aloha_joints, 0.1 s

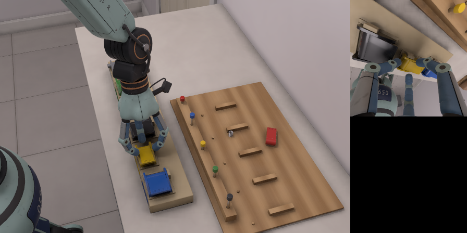R joints -14 14 131 -32 33 129, 338 18 66, 3 -27 -96, 5 -96 27, 38, tips 0 -27 146, 23 14 146, -23 14 147. Torso joints 280. Base. Camera 273 -581 794, 16 67 -73, 97 -23 0
[-0.240, 0.253, 2.289, -0.565, 0.583, 2.247, 0.27, 0.000, -0.027, 0.146, 0.023, 0.014, 0.146, -0.023, 0.014, 0.147, 0.280, 0.000, 0.000, 0.000]

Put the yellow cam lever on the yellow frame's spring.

[-0.232, 0.224, 2.260, -0.522, 0.613, 2.152, 0.27, 0.000, -0.027, 0.147, 0.023, 0.014, 0.146, -0.024, 0.014, 0.146, 0.280, 0.000, 0.000, 0.000]
